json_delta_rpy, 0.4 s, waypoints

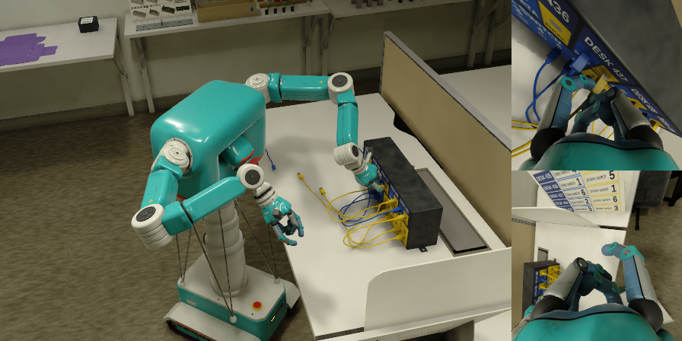R 531 -336 1023, 64 0 -77, -77 0 -64, 0, tips 0 18 96, 19 0 123, 0 -16 68, -18 0 123. L 577 213 838, 44 42 -79, 59 53 61, 0, tips 0 -18 96, 12 0 120, 0 16 67, -11 0 120. Base. Camera 1042 -1275 2014, -45 68 -58, 85 52 -7

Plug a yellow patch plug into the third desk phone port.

{"right": {"position": {"x": 0.2, "y": 0.1, "z": -0.1}, "thumb": {"thumb_x": 0.0, "thumb_y": 6.0, "thumb_z": -10.2}, "index": {"index_x": -0.2, "index_y": 0.0, "index_z": 0.1}, "middle": {"middle_x": 0.0, "middle_y": -0.1, "middle_z": 7.9}, "ring": {"ring_x": 0.1, "ring_y": 0.0, "ring_z": 0.0}}, "left": {"position": {"x": 3.5, "y": 3.1, "z": -0.5}, "rotation": {"roll": 0.0, "pitch": -0.1, "yaw": 0.0}, "thumb": {"thumb_x": 0.0, "thumb_y": -5.3, "thumb_z": -10.4}, "index": {"index_x": -12.5, "index_y": 0.0, "index_z": -7.0}, "middle": {"middle_x": 0.0, "middle_y": 0.0, "middle_z": 8.1}, "ring": {"ring_x": 12.3, "ring_y": 0.0, "ring_z": -6.9}}}
